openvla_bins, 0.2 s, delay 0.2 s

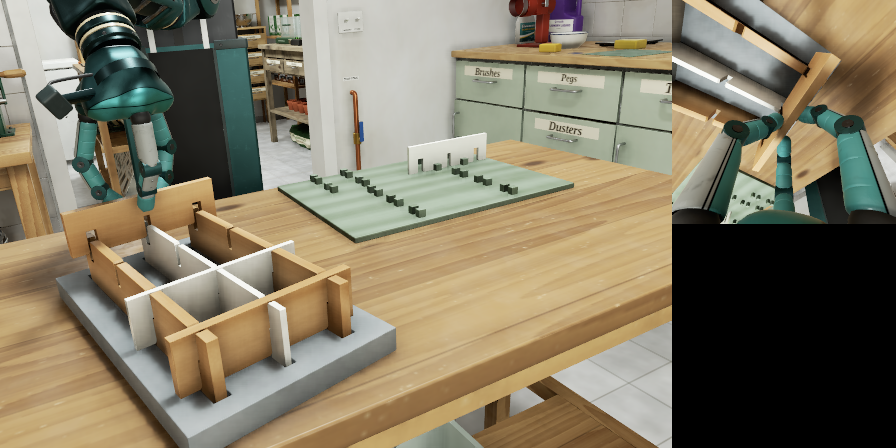R -220 -32 628, 4 93 37, -63 -26 73, 25, tips 0 -10 153, 23 13 153, -23 13 153. Base. Camera 289, -6 -93 -36

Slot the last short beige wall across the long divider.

128 128 128 128 128 128 18 128 128 128 128 128 128 128 128 128 128 128 128
